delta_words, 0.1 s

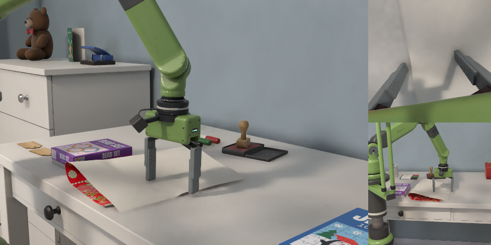R -25 285 871, -2 100 1, -78 -2 63, 104. Camera 306, 0 19 98, 100 0 0

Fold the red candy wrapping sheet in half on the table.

R left 3 down 8 away 1 tipnear 1 tipright 2
